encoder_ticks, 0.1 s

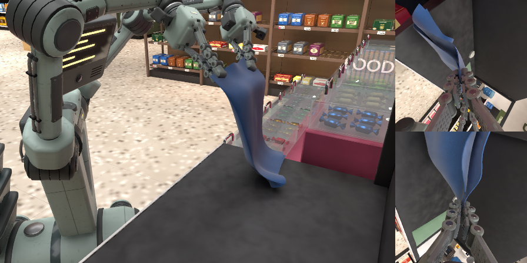R joints 170 28 -128 106 103 -115 4, 436 -289 1183, 31 -77 -56, 43 -41 80, 3. L joints 138 5 -120 60 8 64 66, 543 -199 1170, -9 -83 -55, 52 -51 68, 2. Torso joints 232. Camera 243 -920 1350, 21 89 -41, 97 -24 -1
3978,2369,590,3253,3215,737,2093,3,3617,2109,684,2728,2141,2777,2794,2,232

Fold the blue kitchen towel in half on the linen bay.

3975,2373,600,3253,3275,734,2105,0,3625,2117,669,2753,2143,2804,2816,0,233
